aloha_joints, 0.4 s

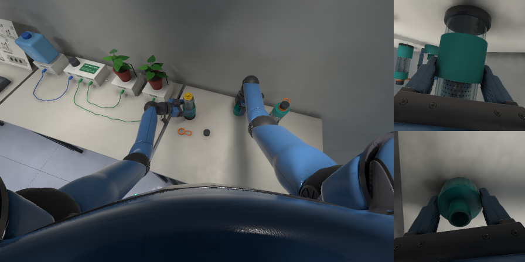R joints 10 39 41 0 -80 -102, 633 -310 31, 0 0 -100, -100 -4 0, 68. L joints -4 22 59 61 -63 -85, 628 6 87, 33 -80 -50, 93 38 0, 74. Torso joints 745. Base. Camera 93 -5 850, 44 -3 -90, -7 -100 0
[-0.064, 0.379, 1.031, 1.066, -1.100, -1.484, 0.78, 0.169, 0.677, 0.708, 0.002, -1.388, -1.782, 0.72, 0.745, 0.000, 0.000, 0.000]

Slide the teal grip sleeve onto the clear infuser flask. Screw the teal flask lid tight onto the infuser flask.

[-0.063, 0.409, 0.905, 1.111, -1.055, -1.580, 0.68, 0.170, 0.676, 0.710, 0.003, -1.389, -1.782, 0.62, 0.745, 0.000, 0.000, 0.000]
